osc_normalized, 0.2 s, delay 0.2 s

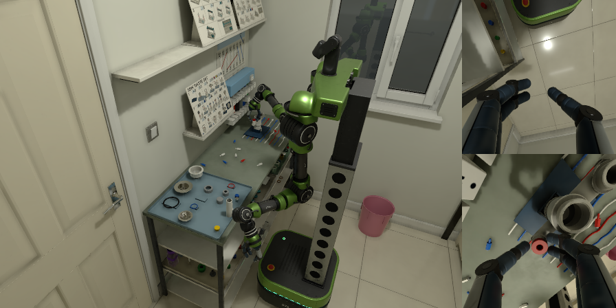R 592 -550 918, 0 -3 -100, -71 -71 2, 26, tips 0 -23 146, 12 20 147, -12 20 146. L 160 477 765, 0 0 -100, -94 35 0, 26, tips 0 22 146, 12 -21 146, -12 -21 146. Base. Camera -167 1356 1980, 37 -74 -56, -89 -45 0

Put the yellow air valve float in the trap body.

[-0.002, 0.001, 0.124, 0.023, 0.005, 0.000, 0.58, 0.000, 0.000, 0.000, 0.000, 0.000, 0.000, 0.000, 0.000, 0.000, 0.000, 0.000, 0.000, 0.000, 0.000, 0.000, 0.59, 0.000, 0.000, 0.000, 0.000, 0.000, 0.000, 0.000, 0.000, 0.000, 0.000, 0.000, 0.000]
